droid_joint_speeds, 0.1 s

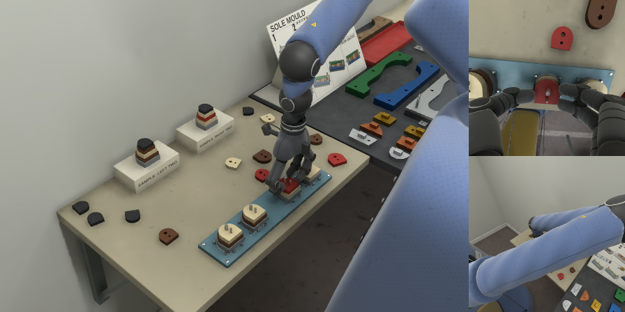R joints 117 34 -124 139 -62 1 -86, 501 -151 51, 0 -1 -100, 8 -100 1, 38, tips 0 -31 159, 15 29 160, -15 29 160. Torso joints 629. Base. Camera -119 675 967, 55 -55 -63, -71 -71 1

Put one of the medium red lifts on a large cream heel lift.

[0.01, 0.01, 0.01, 0.00, -0.01, 0.02, -0.01, 0.77, 0.000, -0.087, 0.030, 0.000, 0.052, 0.022, 0.000, 0.051, 0.020, 0.001, 0.000, 0.000, 0.00]
